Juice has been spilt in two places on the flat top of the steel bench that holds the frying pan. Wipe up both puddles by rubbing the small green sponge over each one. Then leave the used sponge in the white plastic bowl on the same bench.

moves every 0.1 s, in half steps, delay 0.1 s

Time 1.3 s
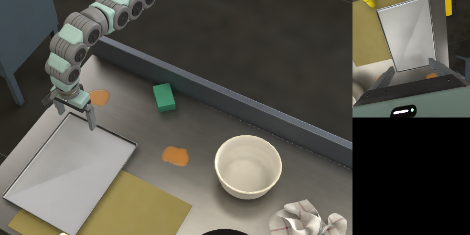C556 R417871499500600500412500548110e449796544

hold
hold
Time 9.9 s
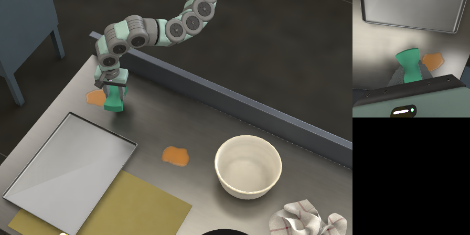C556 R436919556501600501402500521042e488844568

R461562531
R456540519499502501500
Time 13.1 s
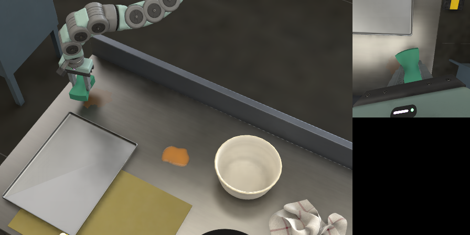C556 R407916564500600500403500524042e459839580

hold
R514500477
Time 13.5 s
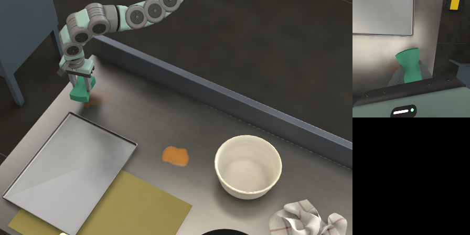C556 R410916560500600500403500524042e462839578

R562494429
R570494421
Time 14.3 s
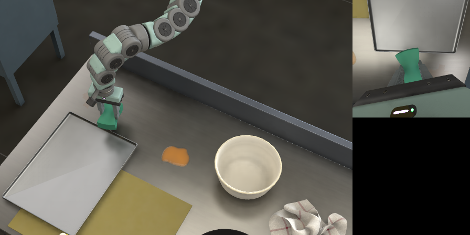C556 R441915529500600500403500524042e485837560

R583506439
R582508440
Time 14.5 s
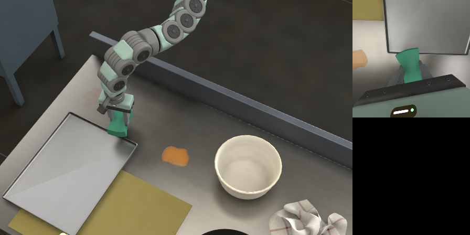C556 R450916522500600500403500524042e492837557

R585508440500502500500
R587512440
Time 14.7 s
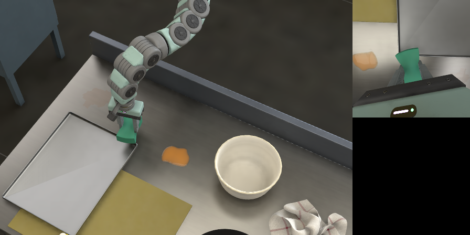C556 R458916516500600501403500525042e497837554

R589516442
R590524449
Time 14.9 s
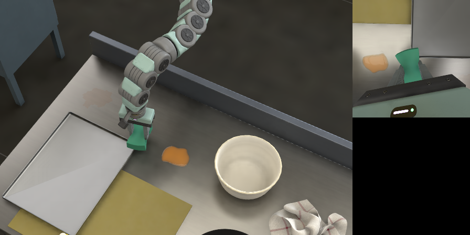C556 R468918510500600501403500525042e501837552

R589532456e551526486
R575544467
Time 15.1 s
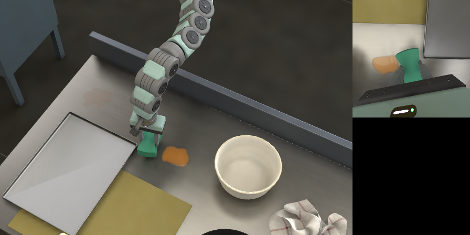C556 R477922505500600501403500525042e506839551

R555546476497500500500
R551532483
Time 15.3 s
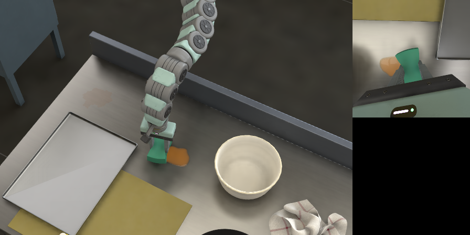C556 R483926502500600501403499525042e508842550

R565514483
R582508483
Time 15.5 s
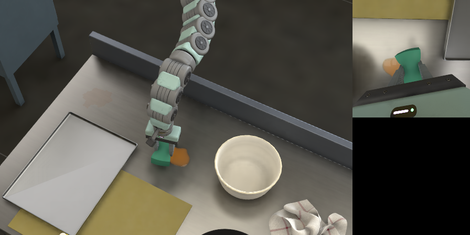C556 R489927500499600500403499525042e512842550

R583504484
R581504484
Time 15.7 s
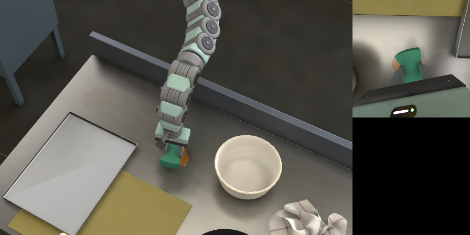C556 R497927498500600500403500525042e517842549

R568506488e541508496
R540506500
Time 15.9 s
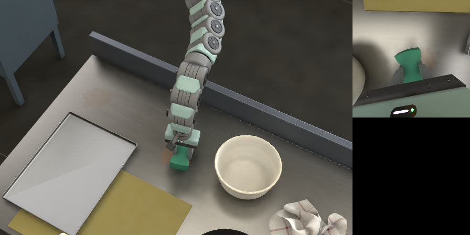C556 R504927497500600500403500525042e521842549

R510506513
R473506521
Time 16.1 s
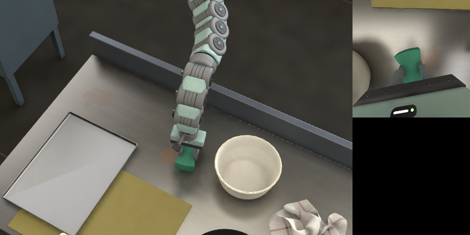C556 R506927497500600499403500525042e523843549

R448506524
R429506526
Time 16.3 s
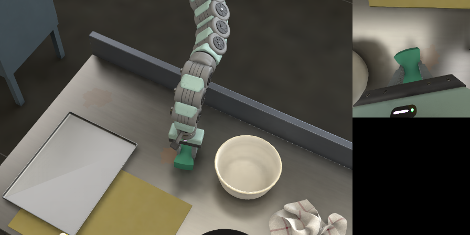C556 R502927499501600499403501525042e522844550

R427504523
R427504523
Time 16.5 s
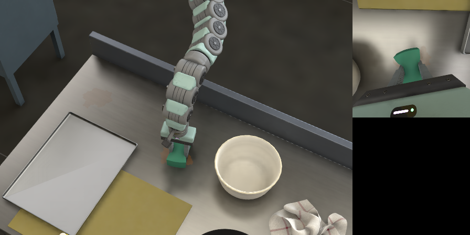C556 R495927501501600499403501525042e518844551

R429504517
R449504500
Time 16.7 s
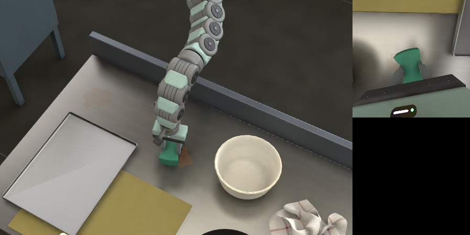C556 R488927503501600500403501525042e513845551

R476504485
R513504479
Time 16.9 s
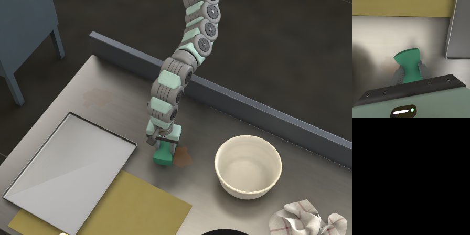C556 R485927501501600500403501525042e509844550

R545504480
R568504480
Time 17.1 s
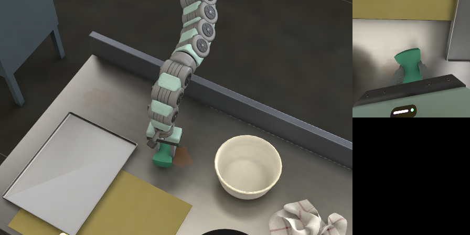C556 R489927499500600500403500525042e511844549

R573506483
R572506484
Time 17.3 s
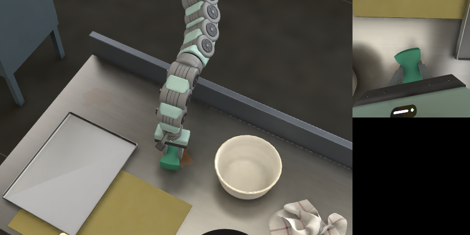C556 R496927497500600500403500525042e515843548

R568500486
R552474490
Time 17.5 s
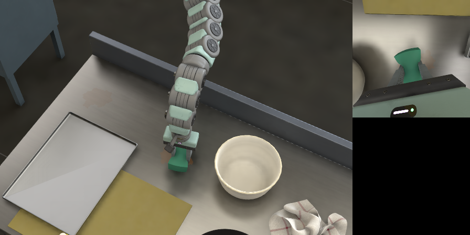C556 R503927495500600500403500525042e519843547

R533448493
R513438496
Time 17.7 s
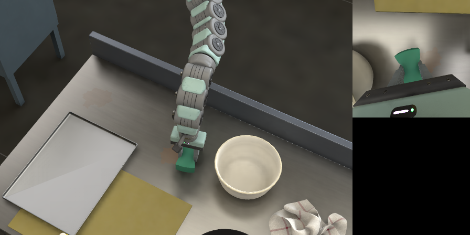C556 R508922495500600500403500525042e523840547

R503446497
R499470501
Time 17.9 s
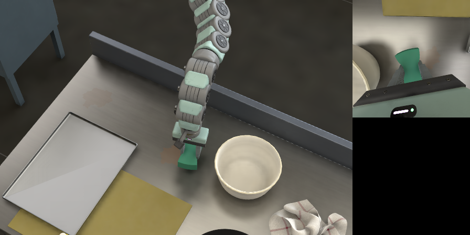C556 R508917494500600499403500525042e525837547

hold
R497498500
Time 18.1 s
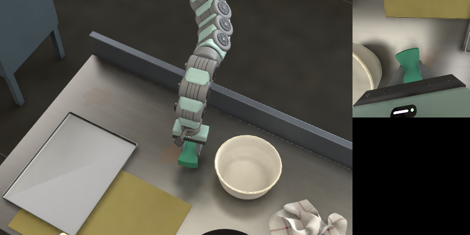C556 R508915494500600500403500525042e526837546

hold
hold
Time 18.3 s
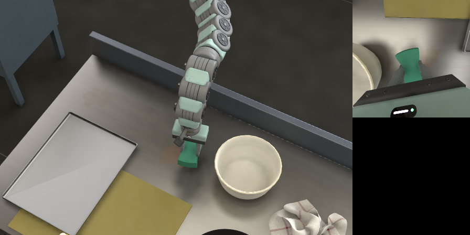C556 R508915494500600500403500525042e525837546

hold
R504472496
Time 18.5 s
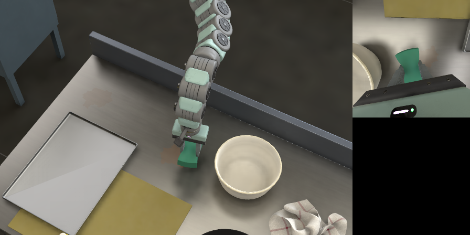C556 R508915494500600500403500525042e525837546

R508442491
R520420477
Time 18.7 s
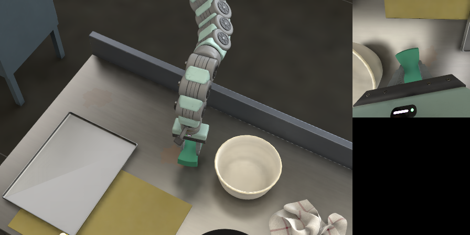C556 R509909493500600499403501525042e527833546

R531416469
R548420457
